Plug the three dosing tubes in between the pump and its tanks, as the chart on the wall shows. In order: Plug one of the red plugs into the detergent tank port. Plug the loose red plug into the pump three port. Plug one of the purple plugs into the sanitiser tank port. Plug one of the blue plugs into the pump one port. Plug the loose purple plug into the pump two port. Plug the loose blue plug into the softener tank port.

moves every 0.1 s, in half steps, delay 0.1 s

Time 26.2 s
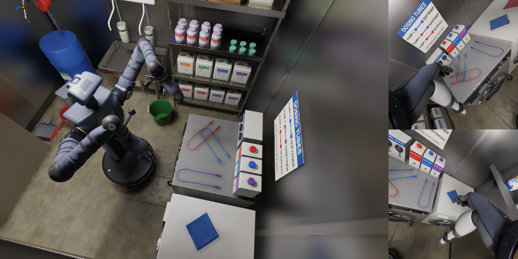C560 R445724347500600500587500451096t515488623i521606624m504606625r487607622l472604602e364710316 L474736437500600500413500549096t515512623i521394624m504394625r487393622l472396602e427707524

hold
R500496500 L500496500
R500486500e500486500 L500486500e500486500
R500474500e499472498 L500474500e500472500
R498462501e499462498 L498462501e500462500
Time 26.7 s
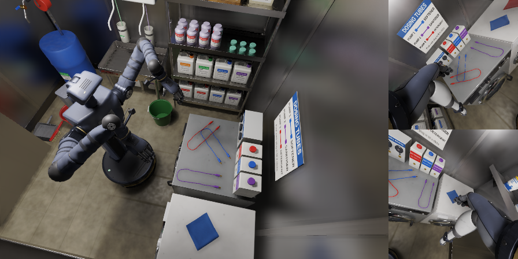C560 R445722347500600500587500451096t515488623i521606624m504606625r487607622l472604602e364709316 L475733437500600500413500549096t515512623i521394624m504394625r487393622l472396602e427706523

R498452501e501458502 L498452501e499458498
R500450500e501456504 L500450500e499456498
R500454500e501456502 L500454500e499456498
R500458500e500458500 L500458500e500458500
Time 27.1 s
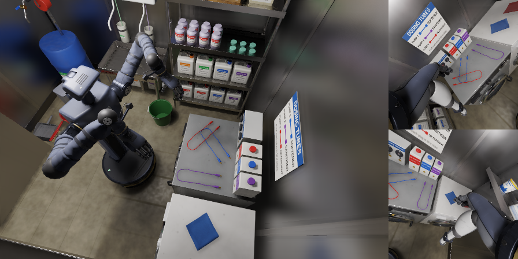C560 R445712347500600500587500451096t515488623i521606624m504606625r487607622l472604602e364700316 L474723437500600500413500549096t515512623i521394624m504394625r487393622l472396602e427697523

R500460500e500460500 L500460500e500460500
R500460500e500460500 L500460500e500460500
R500460500e500460500 L500460500e500460500
R500460500e500460500 L500460500e500460500
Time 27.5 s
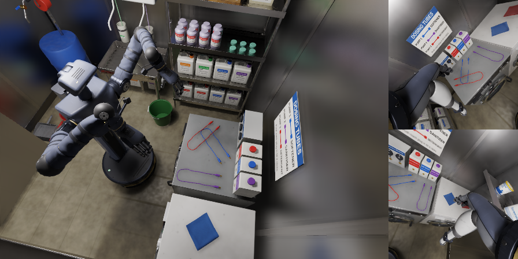C560 R445703347500600500587500451096t515488623i521606624m504606625r487607622l472604602e364691316 L474714437500600500413500549096t515512623i521394624m504394625r487393622l472396602e427688523

R500460500e500460500 L500460500e500460500
R500460500e500460500 L500460500e500460500
R498462501e499460498 L498462501e500460500
R498462501e499460498 L498460501e500460500
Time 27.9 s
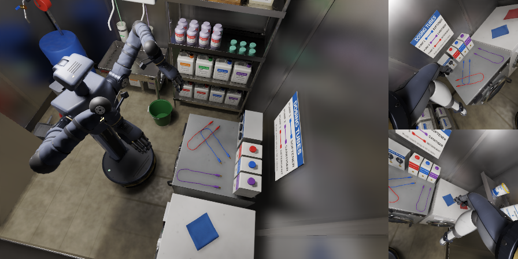C560 R445694347500600500587500451096t515488623i521606624m504606625r487607622l472604602e364682316 L475705437500600500413500549096t515512623i521394624m504394625r487393622l472396602e427679523

R500464500e499462498 L500464500e501462502
R500474500e499466496 L500474500e503466503
R500488500 L500488500
hold
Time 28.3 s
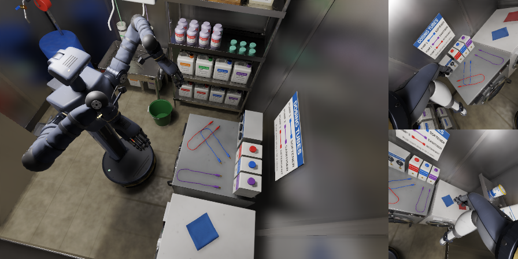C560 R445687347500600500587500451096t515488623i521606624m504606625r487607622l472604602e364673316 L474698438500600500413500549096t515512623i521394624m504394625r487393622l472396602e427670524

hold
hold
hold
hold
B500500503
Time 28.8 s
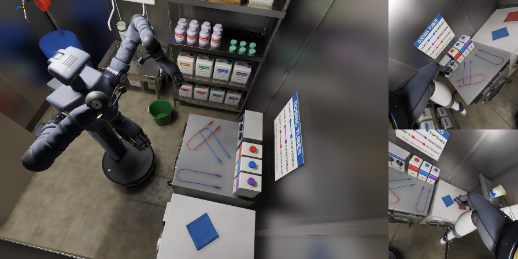C560 R445687347500600500587500451096t515488623i521606624m504606625r487607622l472604602e364673316 L474698438500600500413500549096t515512623i521394624m504394625r487393622l472396602e427670524

B500500509
B500500518
B500500526
B500500534
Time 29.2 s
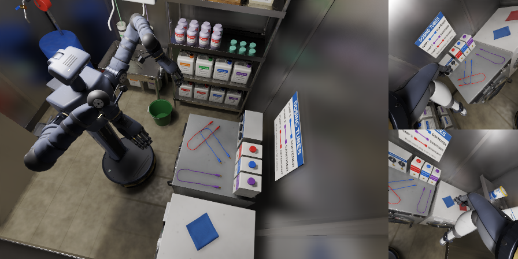C560 R447687348500600500588500453096t515488623i521606624m504606625r487607622l472604602e367673316 L474698440500600500412500547096t515512623i521394624m504394625r487393622l472396602e424670526

B500500542
R500500502 B500500549
R500500502 L498500502 B500500555
B500500561
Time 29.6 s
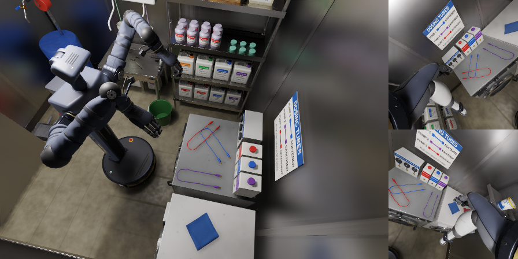C560 R457687363500600500594500465096t515488623i521606624m504606625r487607622l472604602e381673320 L472698457500600500406500535096t515512623i521394624m504394625r487393622l472396602e412670535

R500498502 B500500566
B500500570
L500498502 B500500574
R498500502 B500500577
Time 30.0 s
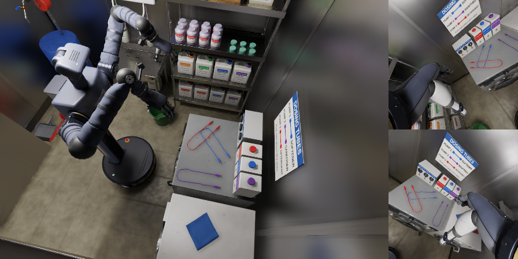C560 R469687387500600500599500484096t515488623i521606624m504606625r487607622l472604602e403673330 L465698482500600500401500515096t515512623i521394624m504394625r487393622l472396602e390670546

L498500502 B500500580
B500500581
B500500581
B500500581
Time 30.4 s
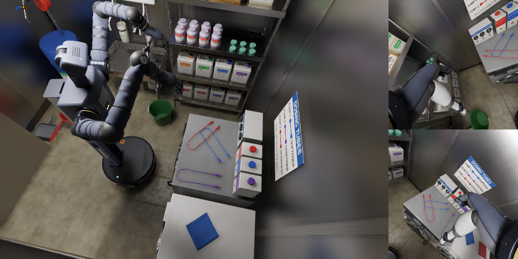C560 R476687418500600500600500509096t515488623i521606624m504606625r487607622l472604602e426673347 L449698510500600500400500491096t515512623i521394624m504394625r487393622l472396602e361670554

B500500580
B500500577
B500500574
B500500571
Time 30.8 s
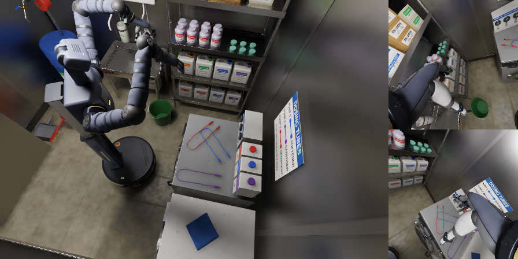C560 R475687451500600500594500533096t515488623i521606624m504606625r487607622l472604602e445673369 L427698533500600500406500467096t515512623i521394624m504394625r487393622l472396602e331670554

B500500566
B500500560
B500500554
L503498497 B500500548
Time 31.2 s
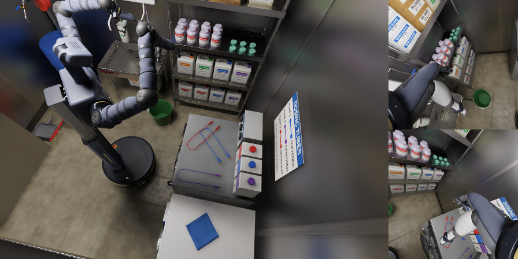C560 R469687477500600500586500552096t515488623i521606624m504606625r487607622l472604602e455673391 L404698548500600500414500448096t515512623i521394624m504394625r487393622l472396602e306670549

B500500541
R503498497 B500500534
B500500526
R500500497 L502500499 B500500517
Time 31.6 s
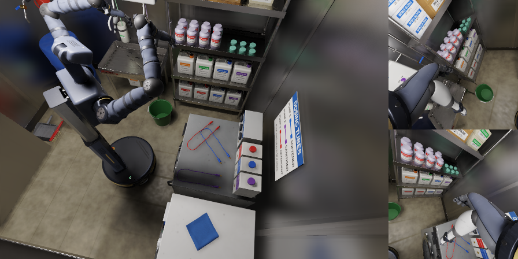C560 R462687493500600500578500562096t515488623i521606624m504606625r487607622l472604602e460673406 L389698554500600500422500438096t515512623i521394624m504394625r487393622l472396602e291670543

R502500496 L503500497 B500500508
B502500500
B508500489
B516500476
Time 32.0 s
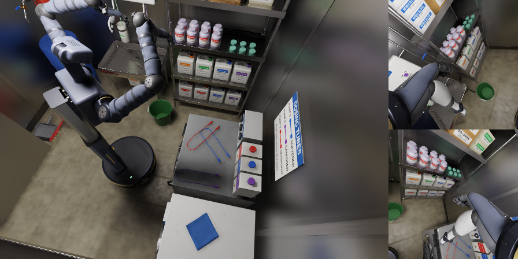C560 R460687496500600500576500565096t515488623i521606624m504606625r487607622l472604602e461673409 L385698556500600500424500435096t515512623i521394624m504394625r487393622l472396602e288670541

R507504502 B524499464
L511504504 B532499454
R511504501 B538498445
L508500500 B544497437
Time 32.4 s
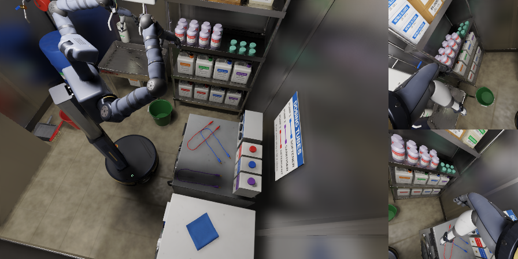C560 R473687490500600500582500557096t515488623i521606624m504606625r487607622l472604602e466673404 L405698557500600500418500443096t515512623i521394624m504394625r487393622l472396602e307670552

R504500496 B548497431
L504500495 B551497429
B552496426
B553496424
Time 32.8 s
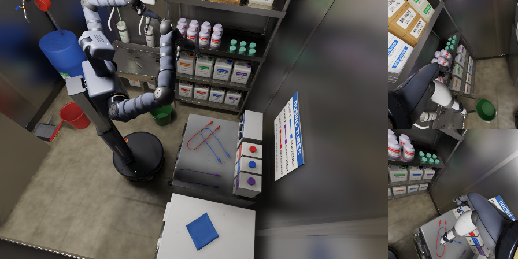C560 R497687477500600500591500541096t515488623i521606624m504606625r487607622l472604602e475673391 L442698555500600500409500459096t515512623i521394624m504394625r487393622l472396602e351670569

B552496427
B549497431
B545497437
L494496498 B541497443
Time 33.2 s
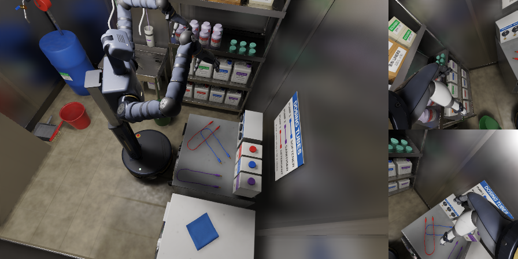C560 R526687450500600500599500516096t515488623i521606624m504606625r487607622l472604602e481673375 L492699540500600500401500483096t515512623i521394624m504394625r487393622l472396602e401670577

B534498452
L494498500 B527499463
R493498503 B519499474
B511499484
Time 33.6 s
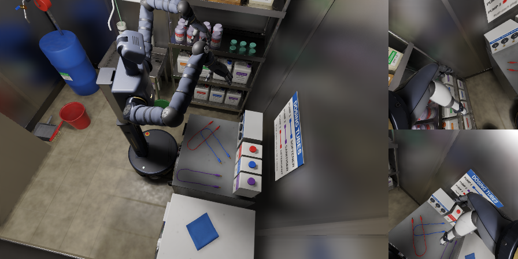C560 R539687431500600500600500501096t515488623i521606624m504606625r487607622l472604602e483673364 L520699525499600500400499499096t515512623i521394624m504394625r487393622l472396602e435670576

R493496505 L491498504
hold
hold
hold
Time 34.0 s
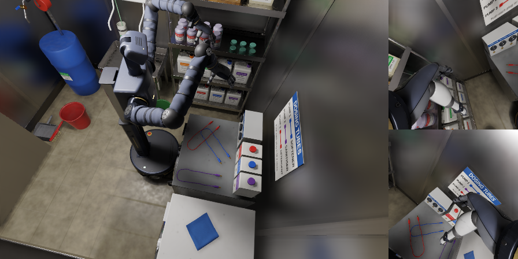C560 R541687429500600500600500499096t515488623i521606624m504606625r487607622l472604602e484673363 L523698522500600500400500501096t515512623i521394624m504394625r487393622l472396602e440670576

R502502498
hold
hold
hold
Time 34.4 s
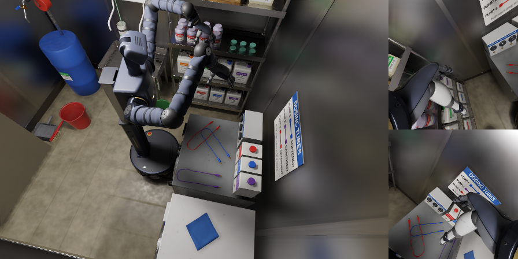C560 R541687428500600500600500498096t515488623i521606624m504606625r487607622l472604602e483673363 L523698522500600500400500501096t515512623i521394624m504394625r487393622l472396602e441670576

B500500500 E499500
E486500
E458500
E425500
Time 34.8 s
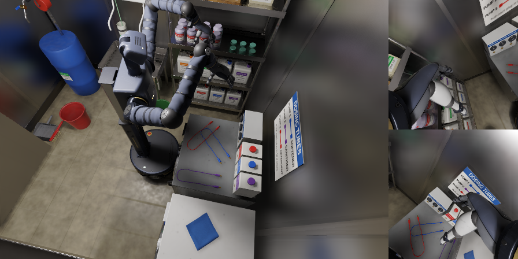C560 R540687428500600500600500498096t515488623i521606624m504606625r487607622l472604602e483673363 L523698522500600500400500501096t515512623i521394624m504394625r487393622l472396602e441670576

E401500
E395500
E410500
E442500
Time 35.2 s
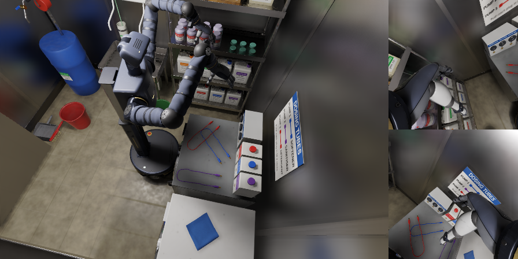C560 R540687428500600500600500498096t515488623i521606624m504606625r487607622l472604602e483673363 L523698522500600500400500501096t515512623i521394624m504394625r487393622l472396602e441670576

hold
hold
hold
hold
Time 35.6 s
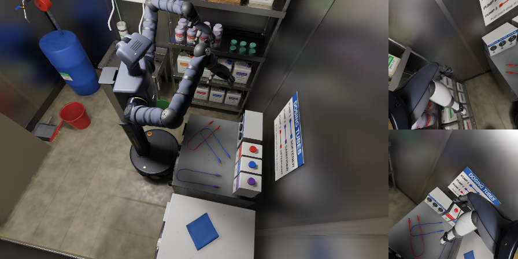C560 R540687428500600500600500498096t515488623i521606624m504606625r487607622l472604602e483673363 L523698522500600500400500501096t515512623i521394624m504394625r487393622l472396602e441670576

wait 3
Ri499500500m500495500r500499500
Ri497500500m500471496r500482501l500495503
Ri495500500m501446477r501452490l503467506
Ri495500500m502447460r502437461l507440489
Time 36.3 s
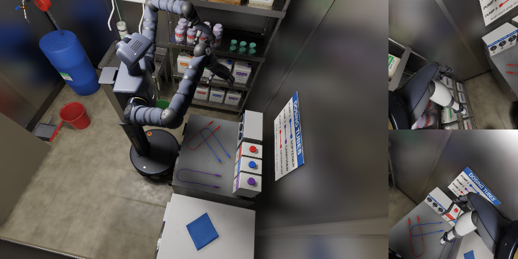C560 R540687428500600500600500498096t515488623i520606624m504597625r487602622l472604603e483673363 L523698522500600500400500501096t515512623i521394624m504394625r487393622l472396602e441670576

Rm502468455r502455449l507442460
Rr501481459l502469454
Rm500499489r501497483l501494469
Rm500499496r501500496l501501491
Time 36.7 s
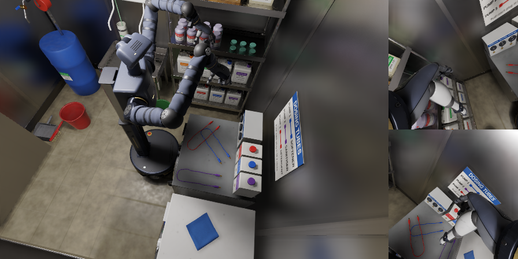C560 R540687428500600500600500498072t515488623i515605624m506544578r489540574l478537572e483673363 L523698522500600500400500501096t515512623i521394624m504394625r487393622l472396602e441670576

Rr500501495l501501496
hold
R501502502l500500498
R503510507505500502500r500500499
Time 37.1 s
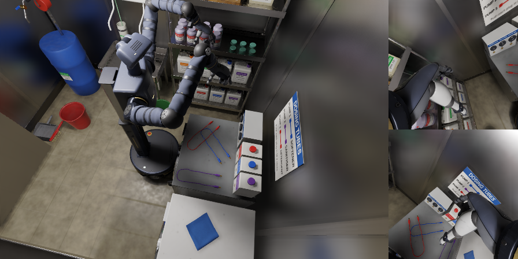C560 R540687428500600500600500498072t515488623i515605624m506543574r490540567l479539560e483673363 L523698522500600500400500501096t515512623i521394624m504394625r487393622l472396602e441670576

R505518517509502505500
R509526525511504506500e506504504
R510536533517504508500e506504504
R510544542523506512500e511510504
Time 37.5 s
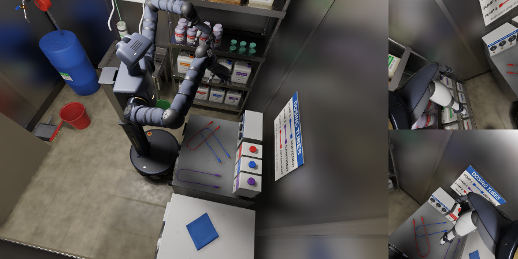C560 R541691432497600506600503497072t515488623i515605624m506543574r490540566l479539560e485674363 L523698522500600500400500501096t515512623i521394624m504394625r487393622l472396602e441670576

R510554548526508515500e516516506
R511560554530512518500e518518507
R509566560534514522500e521520508
R506572563538518527500e521522508
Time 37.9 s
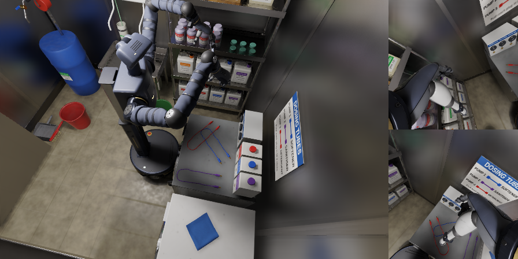C560 R543702443487596525598515492072t515488623i515605624m506543574r490540566l479539560e488677365 L523698522500600500400500501096t515512623i521394624m504394625r487393622l472396602e441670576

R503578566540524533500e522526510
R500580570542528536500e525530511
R498582571544534542500e525532511
R499586568547542547500e525534511
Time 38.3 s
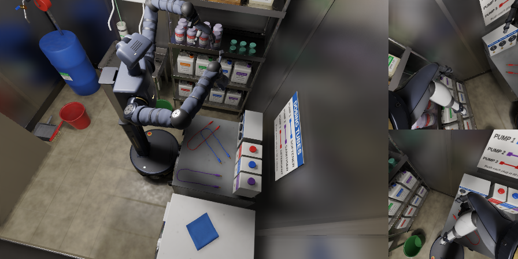C560 R543718459473579555589542484072t515488623i515605624m506543574r490540566l479539560e493683367 L523698522500600500400500501096t515512623i521394624m504394625r487393622l472396602e441670576

R500588565547548553500e527540512
R500590561545552559500e528542514
R504594555544560566500e526544515
R507600545542566571500e524546516
